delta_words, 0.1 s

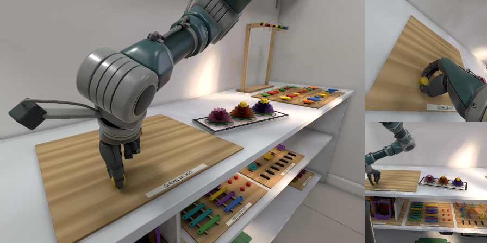R -133 232 317, 0 100 0, -42 0 91, 20, tips 15 29 125, 24 63 125, 7 64 126, -10 42 57, -22 42 52. Base. Camera 261, -1 35 94, 100 2 0

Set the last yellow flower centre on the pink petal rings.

R left 1 up 11 close 15t500507498i499497499m500496498r500501499l500500500 B500500500
